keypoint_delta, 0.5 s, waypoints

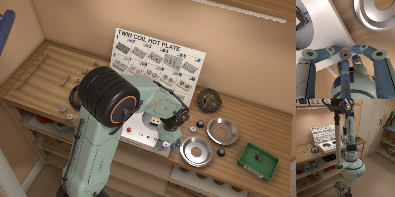R 118 951 482, 0 100 0, 19 0 -98, 33, tips 0 -24 146, 21 13 147, -22 12 147. Base. Camera 1030, 4 80 60, 100 -5 0

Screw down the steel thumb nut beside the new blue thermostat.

R500500499455500463547500540t500498501i501500500m500500500 B500500500
